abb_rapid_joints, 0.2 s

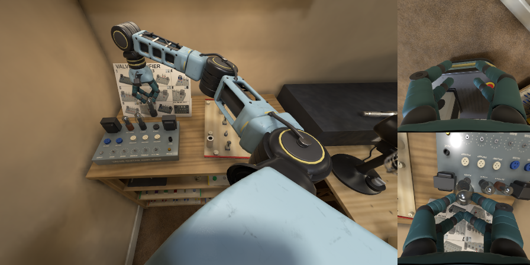R joints 91 33 -75 59 83 -105 -29, 593 -264 1054, -1 0 -100, 59 81 -1, 23, tips 19 -19 130, 19 20 131, -19 5 126, -19 -6 126. L joints -1 30 -88 41 -151 13 50, 51 316 418, -10 0 -99, 98 -17 -10, 40, tips 19 28 131, 19 -28 131, -19 -28 131, -19 27 131. Torso joints 704. Base. Head -47 50. Camera 106 -56 1399, 44 -47 -77, -73 -68 0
T_ROB_R: MoveAbsJ [91.4,33.3,-74.9,59.0,82.9,-104.8,-28.8], vmax, fine, tool0;
T_ROB_R: g_MoveTo 22.5;
T_ROB_R: Set_thumb [18.5,-18.7,130.2];
T_ROB_R: Set_index [18.6,20.0,130.7];
T_ROB_R: Set_middle [-18.6,4.9,126.0];
T_ROB_R: Set_ring [-18.6,-6.0,126.2];
T_ROB_L: MoveAbsJ [-0.7,29.8,-87.6,41.1,-151.5,13.1,50.0], vmax, fine, tool0;
T_ROB_L: g_MoveTo 40.2;
T_ROB_L: Set_thumb [18.6,28.1,131.3];
T_ROB_L: Set_index [18.6,-28.3,131.3];
T_ROB_L: Set_middle [-18.6,-27.6,131.4];
T_ROB_L: Set_ring [-18.6,27.5,131.4];
Set_torso [703.7];
Set_base [0.0,0.0,0.0];
Set_head [-47.1,50.1];

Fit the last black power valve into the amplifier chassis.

T_ROB_R: MoveAbsJ [89.2,30.7,-75.7,55.6,81.2,-101.0,-32.5], vmax, fine, tool0;
T_ROB_R: g_MoveTo 7.6;
T_ROB_R: Set_thumb [18.5,-0.4,122.7];
T_ROB_R: Set_index [18.6,-9.3,117.3];
T_ROB_R: Set_middle [-18.6,-8.6,118.3];
T_ROB_R: Set_ring [-18.6,8.0,118.1];
T_ROB_L: MoveAbsJ [-0.8,29.8,-87.4,41.1,-151.7,13.1,50.1], vmax, fine, tool0;
T_ROB_L: g_MoveTo 40.1;
T_ROB_L: Set_thumb [18.6,28.2,131.3];
T_ROB_L: Set_index [18.6,-27.9,131.6];
T_ROB_L: Set_middle [-18.6,-28.1,131.6];
T_ROB_L: Set_ring [-18.6,28.0,131.7];
